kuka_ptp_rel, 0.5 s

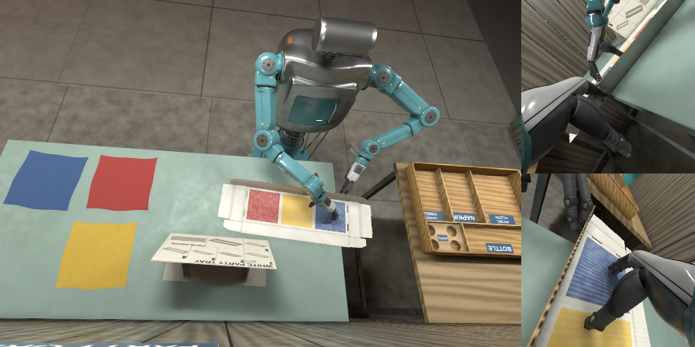R joints 56 0 -57 61 48 -54 -21, 550 76 815, 8 -1 -100, 44 90 3, 96, tips 15 -11 122, 21 106 124, 5 105 125. L joints 49 66 -87 126 -4 -41 74, 408 203 817, 21 -10 -97, -88 41 -23, 96, tips 15 12 123, 21 -106 124, 5 -105 126. Torso joints 305. Base. Camera 960 -376 2076, -42 11 -90, 0 99 13

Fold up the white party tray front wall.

R: GRIP(87.2)
R: SET_middle({middle_x -1.3, middle_y 1.1, middle_z -0.6})
L: PTP_REL {A1 11.01, A2 -3.21, A3 -2.42, A4 -1.19, A5 23.56, A6 -6.94, A7 -12.84}
L: SET_middle({middle_x -1.2, middle_y -0.8, middle_z -1.4})
